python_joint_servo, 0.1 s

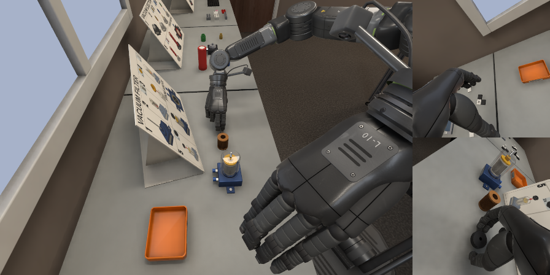R joints 54 74 -71 69 126 -61 -83, 427 -491 869, 0 0 -100, 50 87 0, 46, tips 15 16 124, 24 77 125, 6 77 125, -10 40 66, -22 39 60. L joints 82 -7 -35 69 20 -109 37, 583 -15 1200, 0 0 -100, -100 0 0, 96, tips 15 12 123, 21 -106 124, 4 -106 125, -13 -107 122, -28 -104 102. Torso joints 342. Camera 716 47 1457, -26 -62 -74, -91 42 -3
right.servo_j([0.943, 1.293, -1.235, 1.196, 2.197, -1.066, -1.448])
right.gripper.move(0.046)
right.move_thumb(0.015, 0.016, 0.124)
right.move_index(0.024, 0.077, 0.125)
right.move_middle(0.006, 0.077, 0.125)
right.move_ring(-0.010, 0.040, 0.066)
right.move_little(-0.022, 0.039, 0.060)
left.servo_j([1.428, -0.116, -0.607, 1.210, 0.354, -1.902, 0.649])
left.gripper.move(0.096)
left.move_thumb(0.015, 0.012, 0.123)
left.move_index(0.021, -0.106, 0.124)
left.move_middle(0.004, -0.106, 0.125)
left.move_ring(-0.013, -0.107, 0.122)
left.move_little(-0.028, -0.104, 0.102)
torso.move(0.342)

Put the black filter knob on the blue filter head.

right.servo_j([0.945, 1.289, -1.234, 1.194, 2.195, -1.068, -1.446])
right.gripper.move(0.041)
right.move_thumb(0.015, 0.018, 0.124)
right.move_index(0.024, 0.075, 0.125)
right.move_middle(0.006, 0.075, 0.125)
right.move_little(-0.021, 0.039, 0.060)
